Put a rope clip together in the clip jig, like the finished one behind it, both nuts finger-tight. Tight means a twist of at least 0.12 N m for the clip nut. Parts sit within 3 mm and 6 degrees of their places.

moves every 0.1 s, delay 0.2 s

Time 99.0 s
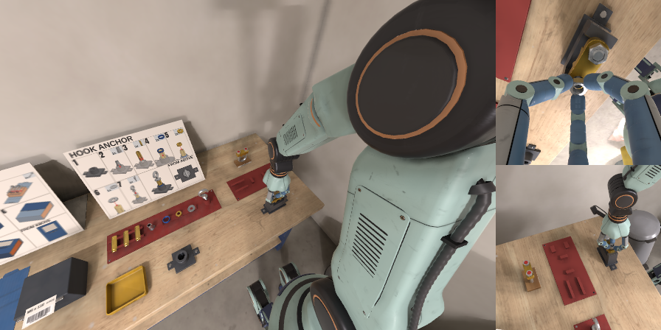C549 R524643334500600499547499412016t500484646i514508645m485508646e536513281

R500500500500457500500t500497500
R500500500500448500500i501501501m498501501
R500500500500446500500t500498501i501501501
R500500500500445500500i501501501m498501501
R500500500500445500500m499501500
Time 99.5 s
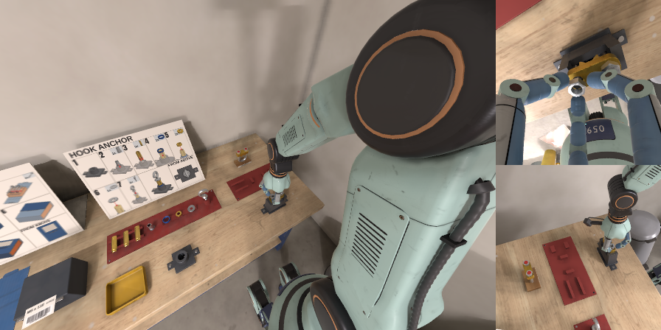C549 R524643334501600500594499465024t500480646i518510646m483510646e536513281

R500500500500446500500t500499500i501501500m499501500
R500500500500445500500
R500500500500445500500
R500500500499444500500
R500500500499444500500
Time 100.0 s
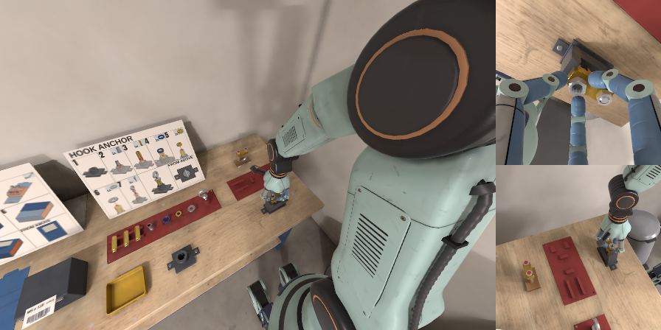C549 R524643334501600501578499563028t500478647i519511646m481511647e536512281

R500500500500445500500
R500500500500445500500
R500500500500445500500
R500500500500445500500
R500500500500445500500
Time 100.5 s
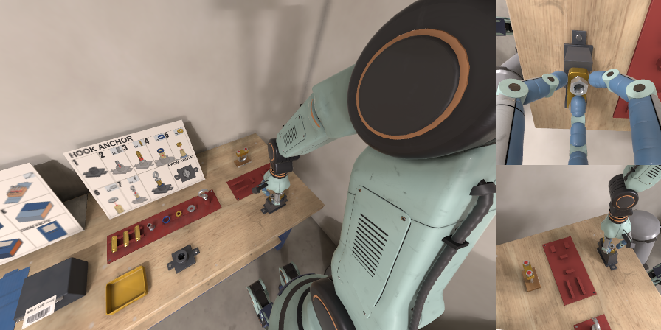C549 R524643334500600501485499599028t500478647i519511646m481511647e536512281

R500500500500446500500
R500500500500445500500
R500500500500445500500
R500500500500445500500
R500501500500445500500
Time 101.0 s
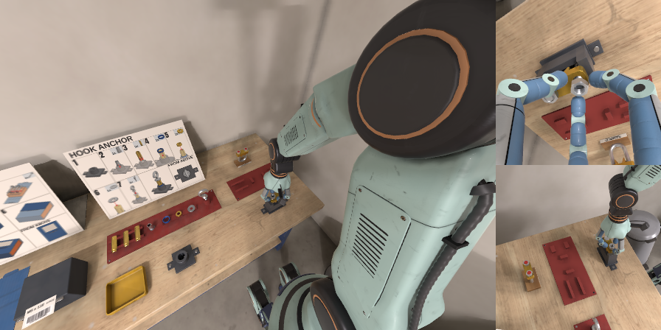C549 R524643334499600500407499537028t500478647i519511646m481511647e537512281

R500501500500445500500
R500500500500444499500
R500500500500445499500
R500500500500449500500
R500500500500468500500
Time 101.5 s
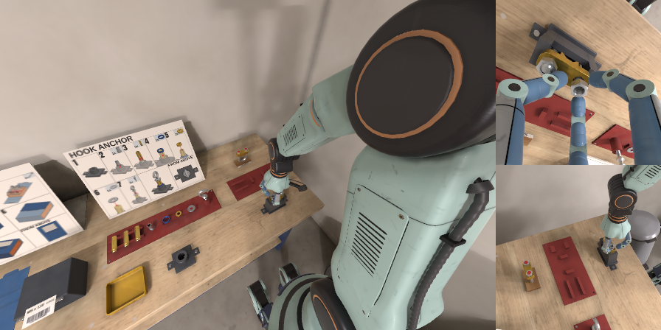C549 R524643334500600499422499438028t500478647i519511646m481511647e536513281

R500500500500489500500
hold
hold
R501500500501501500500t500505500i496498500m504498500
hold
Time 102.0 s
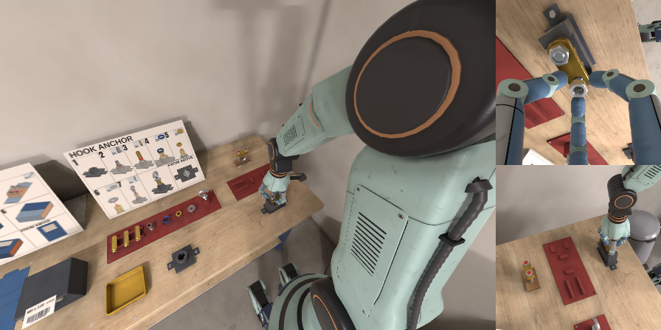C549 R524643334500600499451499413028t500478647i519511646m481511647e536513281

R500500500501501500500t500505500i496498500m504498500
R500500500500504500500t500502500i498499500m502499500
R500500500500516500500t500504499i496497498m505497498
R500500500500530500500t500502500i498498500m502499500
R500500500500543500500t500504499i495497498m505497498
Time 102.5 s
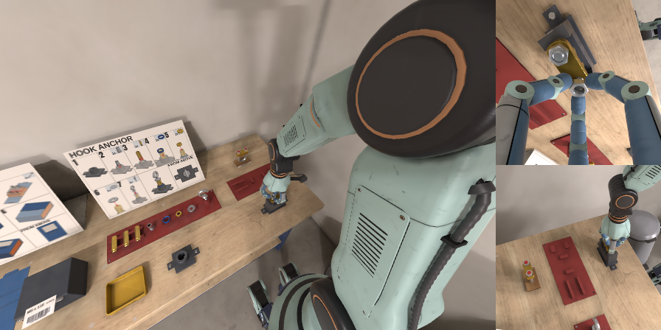C549 R524643334500600500446500416019t500483646i515509646m485509647e536513281

R500500500500551500500t500508496i490495495m510493494
R500500500500554500500t500511494i485493492m514491491
R500500499500555500500t500510495i487494493m512492493
R499500499500555500500i487494493m512492493
R499500500500555500500t500510495i487494493m512491493
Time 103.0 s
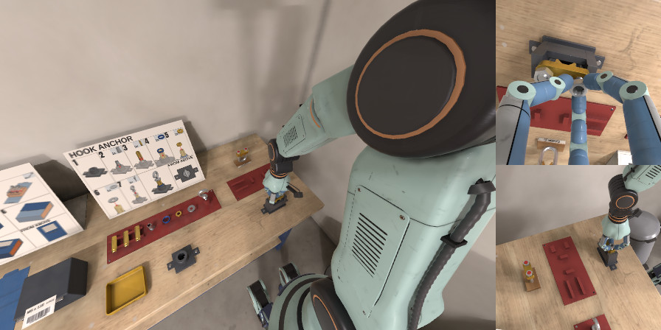C549 R524643334500600500400500499014t500485646i514507646m487508646e536513281

R500500501500555500500
R500500500500555500500i486494493
R500500500500555500500
R500499500500555500500
R500499500500555500500
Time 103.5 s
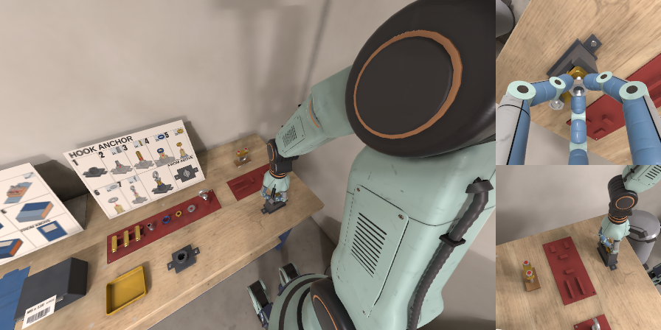C549 R524643334501600500440500580014t500485646i513507646m487508646e536513281

R500500500500555500500
R500500500500556500500
R500500500501555500500
R500500500501555500500
R500500499500554500500
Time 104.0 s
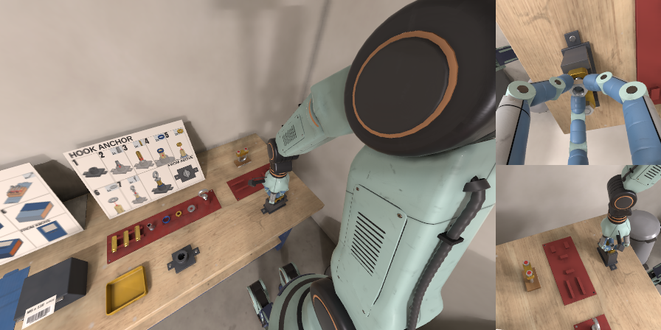C549 R524643334501600500549500587014t500485646i513507645m487507646e536513281

R500500499500556500500
R500499500500556500500
R501500500500556500500
R501500500500555500500
R500500500500555500500
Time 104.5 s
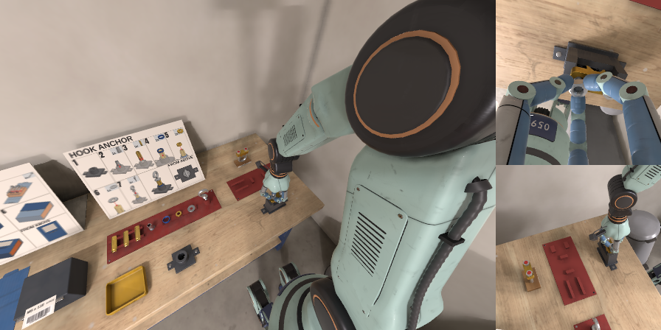C549 R524643334500600499599500513014t500485646i513508646m487507646e536513281

R500500500500555500500
R500500500500555500500
R500500500500552500500
R500500500500532500500
R500500500500512500500
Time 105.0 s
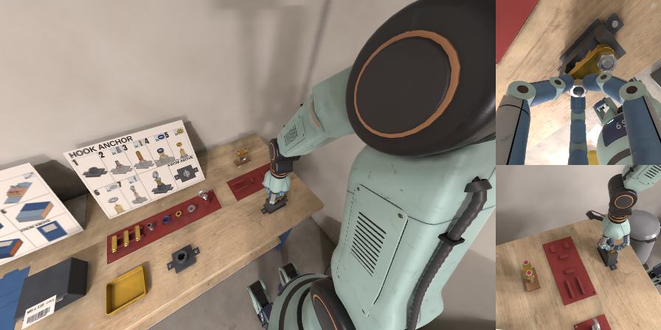C549 R524643334499600500555500416014t500485646i513507646m486507646e536513281

hold
hold
R500500500500499499500t500508497i491495495m510494495
R500500500500496499500t500503499i497498499m504498499
R500500499500483499500t500499500i501501500m499501500
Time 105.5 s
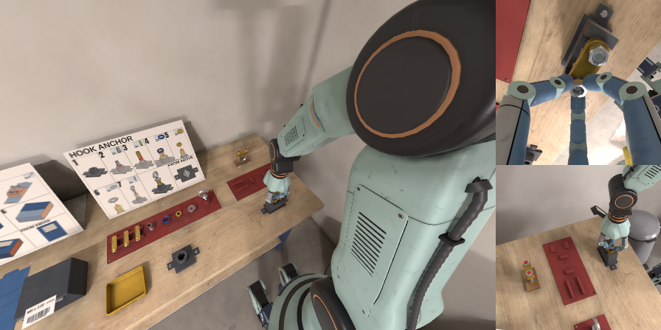C549 R524644334499600500546500411014t500485646i513508646m486507646e536513281

R500500499500469500500t500497500i503502500m497502500
R500500500500457500500t500495500i504502500m496502500
R500500500500449500500m497502500
R500500500500445500500
R500500501500445500500t500498500i502501500m499501500
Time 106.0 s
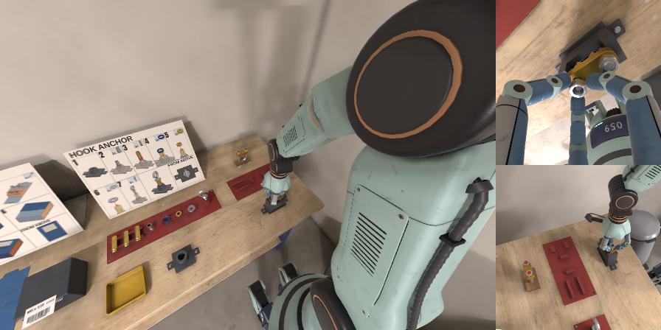C549 R524643334500600500584500446022t500481646i516510646m483509646e536513281

R500500501500445500500m499501500
R500500500500445500500
R500500499500445500500t500499500i501500500
R500499500500446500500
R500499500500445500500
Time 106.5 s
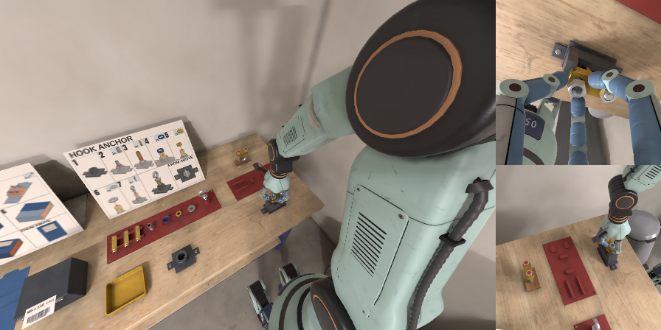C549 R524643334500600500584500555027t500478646i518511646m481511646e536513281

R500500500500445500500
R500500500500446500500
R500500500499444500500
R500500500499444500500
R500500500500446500500
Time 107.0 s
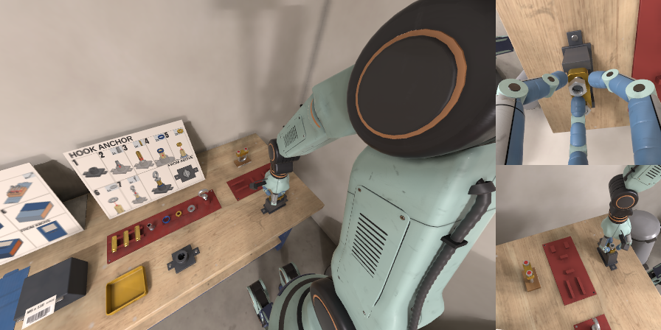C549 R524643334500600500505500600028t500478646i519511646m481511646e536513281

R500500500500446500500
R500500500500445500500
R500500500500445500500
R500499500500445500500
R500499499500445500500
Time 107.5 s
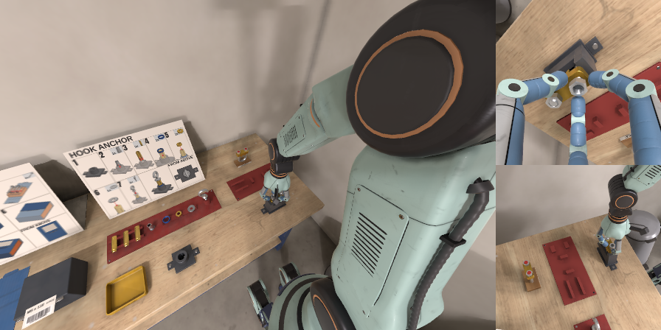C549 R524643334500600500411500546028t500478646i519511646m481511646e536513281

R500500500500445500500
R500500500500444500500
R500500500500445500500
R500500500500445500500
R500500500500449500500
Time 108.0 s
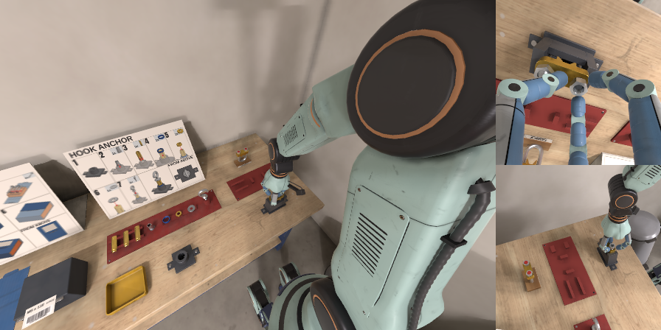C549 R524643334500600500416500447028t500478646i519511646m481511646e536513281

R500500500500468500500
hold
R500500500500498500500
hold
hold
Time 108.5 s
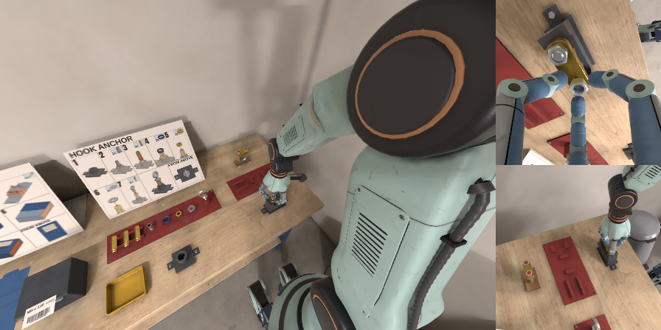C549 R524643334500600499451500413028t500478646i519511646m481511646e536513281

R500500500501501500500t500504500i497498500m504498500
hold
R500500500500501500500t500504500m504498500
R500500500500504500500t500504500i497498500m504498500
R500500500500516500500t500501500i499500500m502499499
